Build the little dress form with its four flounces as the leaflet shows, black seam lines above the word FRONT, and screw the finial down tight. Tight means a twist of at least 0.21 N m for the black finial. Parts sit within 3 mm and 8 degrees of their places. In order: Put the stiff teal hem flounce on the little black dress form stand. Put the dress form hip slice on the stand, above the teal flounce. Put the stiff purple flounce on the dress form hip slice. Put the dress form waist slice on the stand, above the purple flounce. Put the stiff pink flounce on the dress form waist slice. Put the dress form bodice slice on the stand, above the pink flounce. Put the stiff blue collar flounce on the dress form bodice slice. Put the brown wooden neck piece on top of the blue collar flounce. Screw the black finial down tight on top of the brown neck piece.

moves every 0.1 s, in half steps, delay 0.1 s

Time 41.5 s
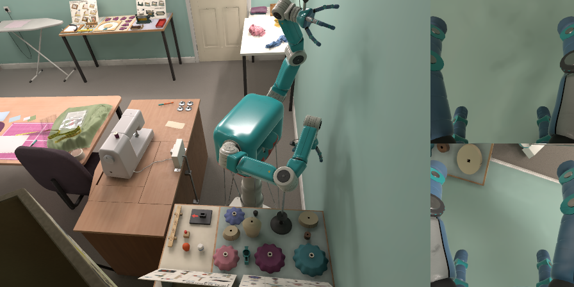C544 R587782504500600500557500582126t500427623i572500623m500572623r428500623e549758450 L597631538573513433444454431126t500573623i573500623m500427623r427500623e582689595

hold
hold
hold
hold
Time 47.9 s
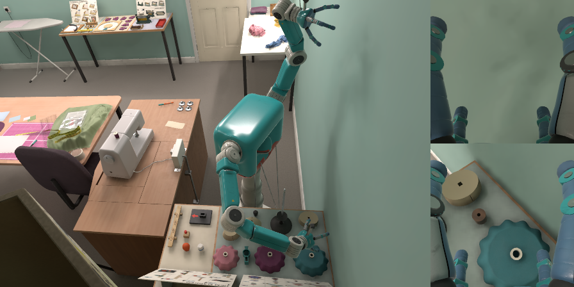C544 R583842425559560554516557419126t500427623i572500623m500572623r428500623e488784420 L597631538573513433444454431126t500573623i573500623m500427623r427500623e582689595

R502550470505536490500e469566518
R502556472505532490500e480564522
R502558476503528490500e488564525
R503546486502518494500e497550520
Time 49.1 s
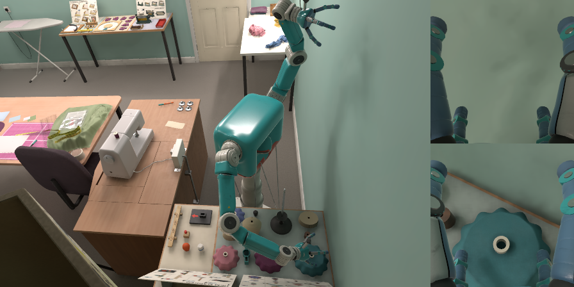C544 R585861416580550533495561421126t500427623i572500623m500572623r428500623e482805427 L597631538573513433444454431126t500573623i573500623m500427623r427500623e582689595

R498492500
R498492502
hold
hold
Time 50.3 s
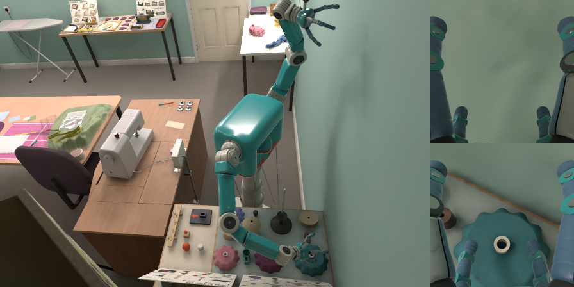C544 R584860417580550533495561421110t500427623i572500623m500551628r449500628e481805427 L597631538573513433444454431126t500573623i573500623m500427623r427500623e582689595

Rm500492499r508500499
Rm500494499r506500499
Rm500495499r506500499
Rm500495498r505500498
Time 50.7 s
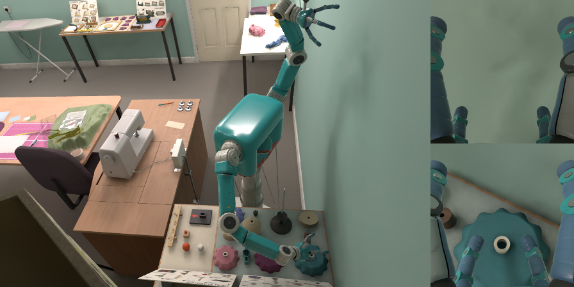C544 R584860417580550533495561421100t500427623i572500623m500540627r460500627e481805427 L597631538573513433444454431126t500573623i573500623m500427623r427500623e582689595

R500500500m500495498r504500498
R502516500m500496498r504500498
R502534502m500495498r504500498
R502540504r504500498
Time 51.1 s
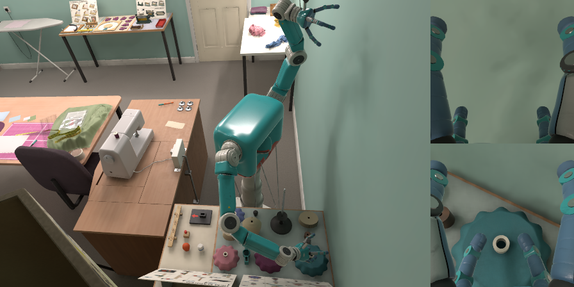C544 R585863416580550533495561421094t500427623i572500623m500535625r465500625e482806428 L597631538573513433444454431126t500573623i573500623m500427623r427500623e582689595

R502536502502500500500
R502530502
R500526502
R500516502
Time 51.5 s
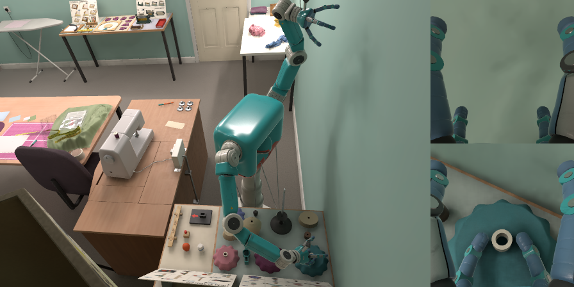C544 R585871417580550534495562422091t500427623i572500623m500532624r468500623e486812431 L597631538573513433444454431126t500573623i573500623m500427623r427500623e582689595

R500508500
hold
Rm500502500r499500501
Rm500503500r498500501
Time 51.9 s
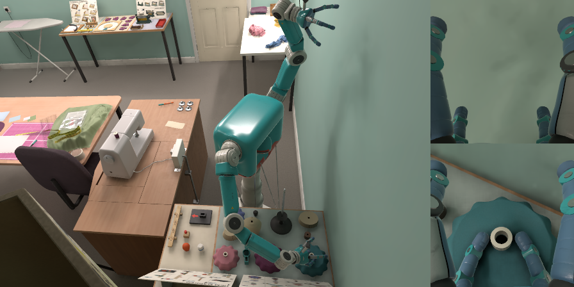C544 R585873417580550534495562421090t500427623i572500623m500530623r470500623e487813432 L597631539573513433444454431126t500573623i573500623m500427623r427500623e582689595

Rm500505500r497500502
Rm500494500r507500501
Rm500494501r506500501
Rr506500501
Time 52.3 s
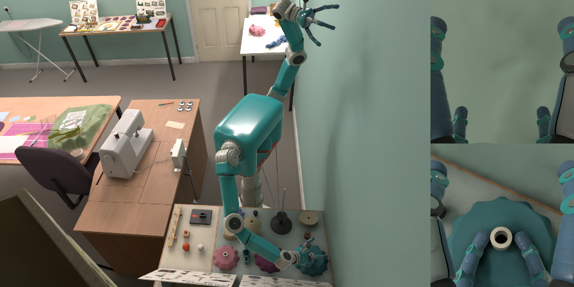C544 R585873417580550534495562421089t500427623i572500623m500530623r470500624e487813432 L597631539573513433444454431126t500573623i573500623m500427623r427500623e582689595

Rm500497501r506500501
Rm500498501r506500501
Rm500497501r507500500
Rm500497500r508500499
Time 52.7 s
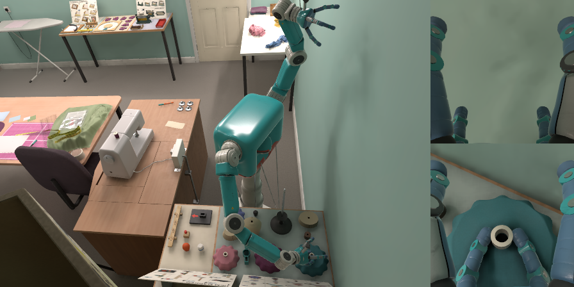C544 R585873417580550534495562421083t500427623i572500623m500524624r476500626e487814432 L597631538573513433444454431126t500573623i573500623m500427623r427500623e582689595

Rm500496500r507500499
hold
hold
Rm500493500r511500497
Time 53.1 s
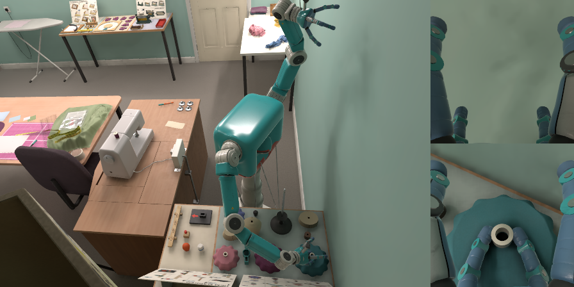C544 R585873417580550534495562421083t500427623i572500623m500523625r478500627e487814432 L597631538573513433444454431126t500573623i573500623m500427623r427500623e582689595

Rm500488496r514500495
hold
Rr513500495
hold
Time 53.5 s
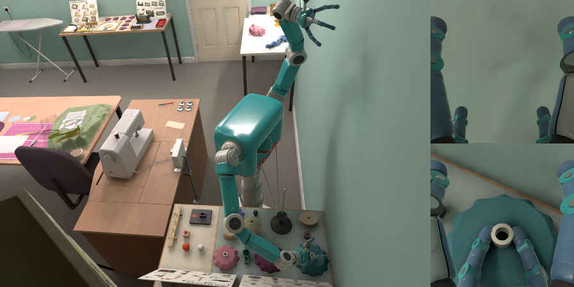C544 R585874417580550534495562421082t500427623i572500623m500522626r479500627e487814432 L597631538573513433444454431126t500573623i573500623m500427623r427500623e582689595

hold
hold
hold
hold
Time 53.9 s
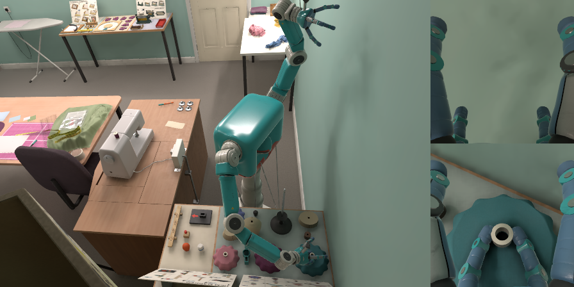C544 R585873417580550534495562421082t500427623i572500623m500522626r479500627e487814432 L597631538573513433444454431126t500573623i573500623m500427623r427500623e582689595

R498484500
R498470500
R498452500
R500438500e480456475
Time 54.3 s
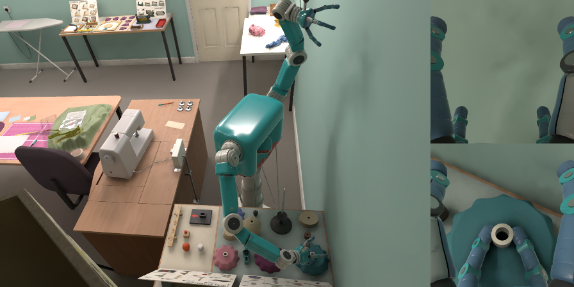C544 R585870417580550534495562422082t500427623i572500623m500522626r479500627e486812431 L597631538573513433444454431126t500573623i573500623m500427623r427500623e582689595

R500434500e480458477
R498444500e483466483
R498460500
R500474500
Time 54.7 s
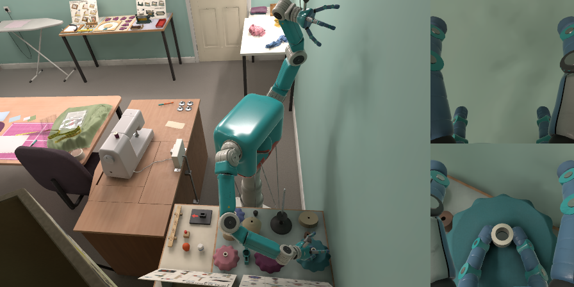C544 R585858417580550534495562421082t500427623i572500623m500522626r479500627e482804427 L597631538573513433444454431126t500573623i573500623m500427623r427500623e582689595

hold
hold
hold
hold
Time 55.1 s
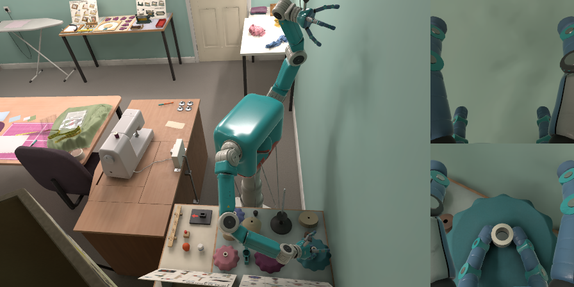C544 R585856417580550534495562421082t500427623i572500623m500522626r479500627e481802426 L597631538573513433444454431126t500573623i573500623m500427623r427500623e582689595

R493468511500496500500
R486436523498490500500
R482412529498488500500
R478404534500486500500
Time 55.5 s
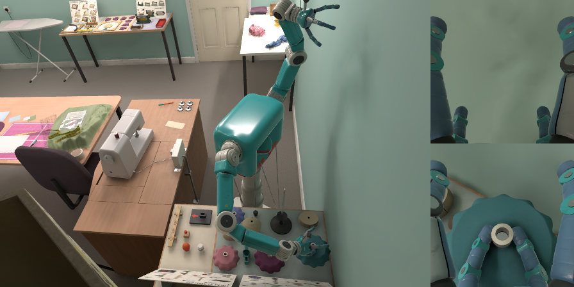C544 R583848420578550537498561421082t500427623i572500623m500522626r479500627e478798424 L597631538573513433444454431126t500573623i573500623m500427623r427500623e582689595

R478396534500484500500
R477394536500484500500e471434490
R479394536500484500500e477432492
R479394538500484500500
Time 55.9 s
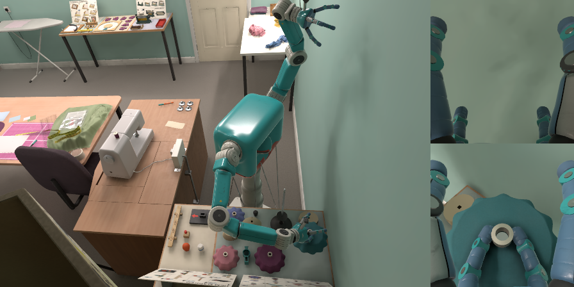C544 R579826427574550545507561421082t500427623i572500623m500522626r479500627e472785422 L597631538573513433444454431126t500573623i573500623m500427623r427500623e582689595

R479394538500486500500
R477394536500486500500
R479396538500484500500
R479396538500484500500
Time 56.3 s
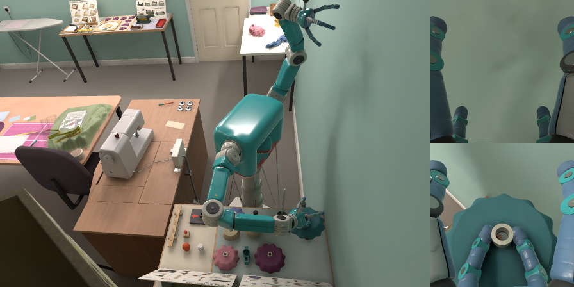C544 R575807434569551551514560422082t500427623i572500623m500522626r479500627e467772421 L597631538573513433444454431126t500573623i573500623m500427623r427500623e582689595

R477398542500484500500
R472408548500484500500
R462430559500484500500e481462509
R455456570500484500500e471462514
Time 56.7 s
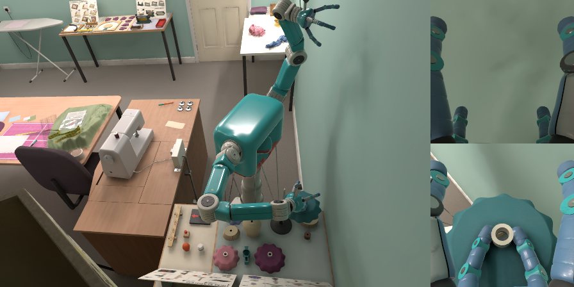C544 R568785445562551560524560424082t500427623i572500623m500522626r479500627e464763422 L597631538573513433444454431126t500573623i573500623m500427623r427500623e582689595

R454478576500484498500
R454492576500484500500
R454500576500486500500
R459506569500488500500
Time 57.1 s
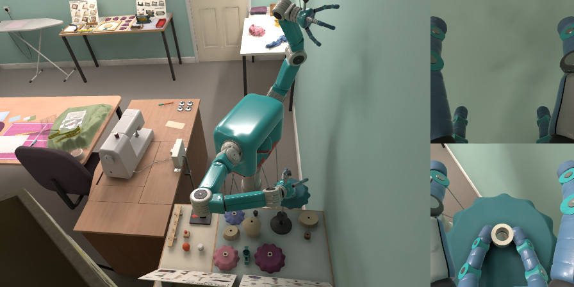C544 R558781461555551566532560427082t500427623i572500623m500522626r479500627e458756426 L597631538573513433444454431126t500573623i573500623m500427623r427500623e582689595

R472520548500492500500
R484534525
R493542509502498500500
R498540502
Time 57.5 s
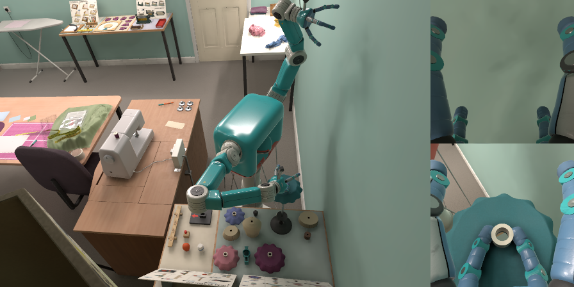C544 R553786470552552568536560428082t500427623i572500623m500522626r479500627e454754428 L597631539573513433444454431126t500573623i573500623m500427623r427500623e582689595

R500532500
R500520500
R500508500
hold
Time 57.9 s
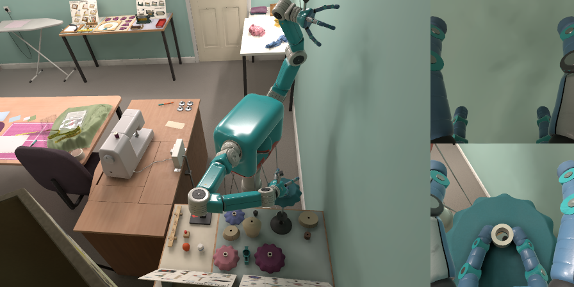C544 R553793470551551569536560429082t500427623i572500623m500522626r479500627e454757427 L597631538573513433444454431126t500573623i573500623m500427623r427500623e582689595

hold
hold
R500502500498496502500
R502506502496494502500
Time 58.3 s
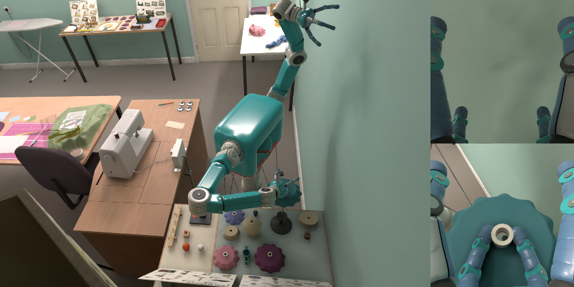C544 R553794470551551569536560429082t500427623i572500623m500522626r479500627e454757427 L597631538573513433444454431126t500573623i573500623m500427623r427500623e582689595

R502512502
R500514502
R500516500
R500516500
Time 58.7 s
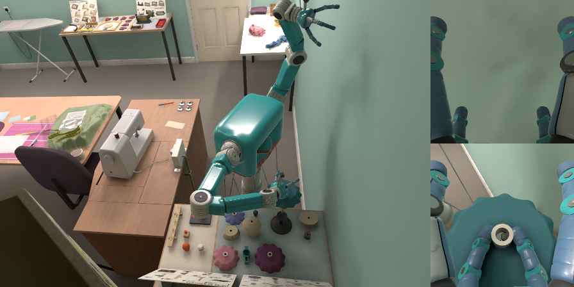C544 R554797470549553570538559429082t500427623i572500623m500522625r479500627e456759426 L597631538573513433444454431126t500573623i573500623m500427623r427500623e582689595

R500518500
R498518500
R498518500
R498518502
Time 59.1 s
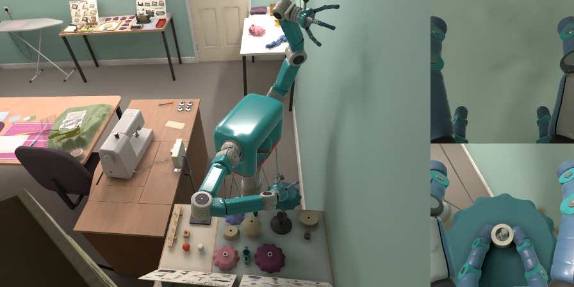C544 R554801470549552570538559429082t500427623i572500623m500522625r479500627e456762425 L597631538573513433444454431126t500573623i573500623m500427623r427500623e582689595

R500522502
R500530502
R496550502
R494568500e506528496
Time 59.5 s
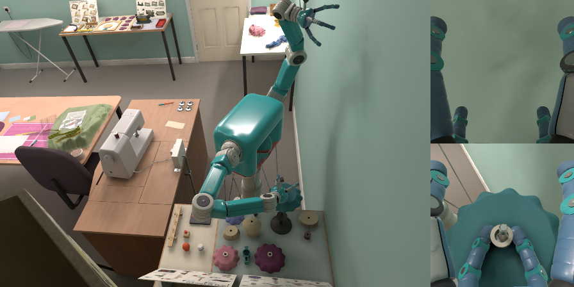C544 R554808470549553570538559429081t500427623i572500623m500521625r480500626e457764425 L597631539573513433444454431126t500573623i573500623m500427623r427500623e582689595

R498568498m500488496r511500496
R498566500r510500496
R496566502
R496566500m501488495
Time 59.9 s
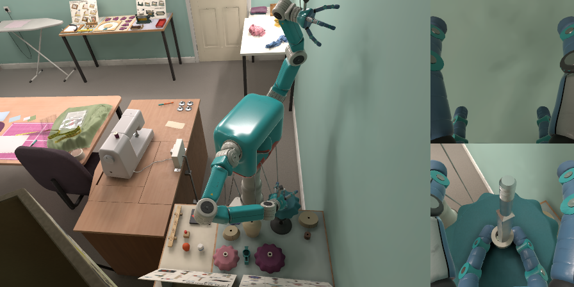C544 R554823470549552570538559429081t500427623i572500623m500521625r480500626e459772424 L597631538573513433444454431126t500573623i573500623m500427623r427500623e582689595

R496566500
R498566498
R496566498
R496566500
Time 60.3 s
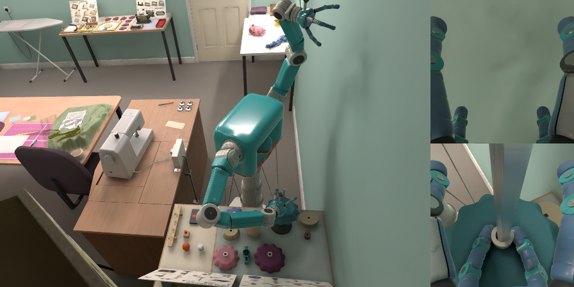C544 R554837470549552570538559429080t500427623i572500623m500521625r481500626e460782424 L597631538573513433444454431126t500573623i573500623m500427623r427500623e582689595

R496566500
R498566500
R498560500
R496550500e510528505
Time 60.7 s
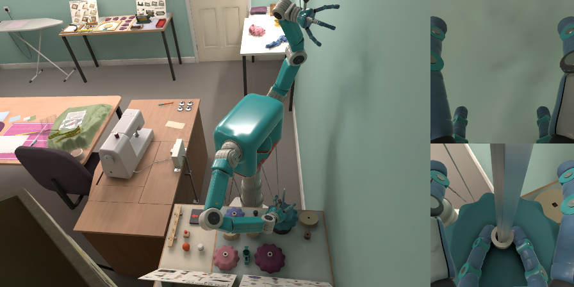C544 R554852470549552570538559429080t500427623i572500623m500521625r481500626e462792426 L597631538573513433444454431126t500573623i573500623m500427623r427500623e582689595

R496534500
R496518498
R496508498
hold
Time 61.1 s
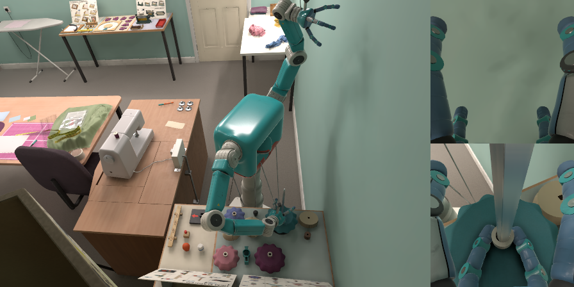C544 R554859471549552570538559429080t500427623i572500623m500521625r481500626e464797427 L597631538573513433444454431126t500573623i573500623m500427623r427500623e581689595

hold
hold
R496496498500494500500
R496496498500488500500
R496496498500486500500
